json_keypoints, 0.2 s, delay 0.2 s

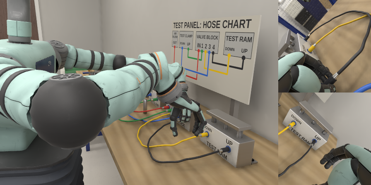R 508 -189 141, 0 0 -100, 100 8 0, 44, tips 13 11 104, 20 68 105, 6 68 105. L 589 114 48, 0 0 -100, -25 97 0, 9, tips 12 -27 104, 20 -49 105, 5 -49 105. Base. Camera 334 -733 411, 9 96 -27, 100 -9 0
{"right": {"points": [507.8, -189.3, 261.3, 475.7, -191.8, 141.4, 539.3, -186.8, 141.2], "thumb": [12.6, 11.5, 104.3], "index": [20.1, 67.7, 105.3], "middle": [5.5, 67.9, 105.4]}, "left": {"points": [588.7, 113.5, 167.9, 585.3, 128.2, 47.9, 592.5, 99.9, 47.8], "thumb": [12.2, -26.8, 104.3], "index": [19.8, -48.5, 105.4], "middle": [5.4, -48.6, 105.4]}, "base": [0.0, 0.0, 0.000]}

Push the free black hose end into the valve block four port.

{"right": {"points": [507.6, -189.1, 261.5, 475.6, -191.6, 141.6, 539.2, -186.6, 141.4], "thumb": [13.0, 11.5, 104.3], "middle": [5.6, 68.1, 105.5]}, "left": {"points": [584.0, 112.7, 168.5, 581.7, 122.8, 48.5, 586.6, 103.5, 48.4], "thumb": [17.2, -57.8, 89.3], "index": [16.8, -34.5, 99.4], "middle": [4.4, -33.6, 97.4]}}
